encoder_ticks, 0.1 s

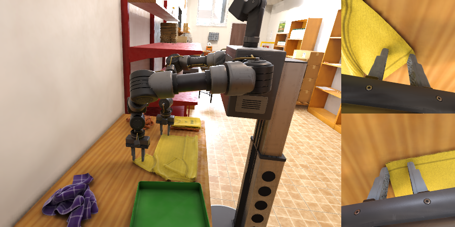R joints 84 22 -124 104 -56 -13 78, 444 -187 822, 0 0 -100, -100 -2 0, 34. L joints 84 10 -123 82 -56 -1 74, 524 128 824, -1 0 -100, 100 2 -1, 36. Torso joints 808. Base. Camera 254 981 1414, 13 -93 -36, -99 -15 4
3006,2300,637,3231,1416,1897,2936,34,3009,2166,650,2982,1412,2041,2893,36,808,0,0,2048

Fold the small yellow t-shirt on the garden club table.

2997,2299,635,3221,1422,1892,2928,34,2999,2164,647,2971,1418,2036,2886,36,808,0,0,2048
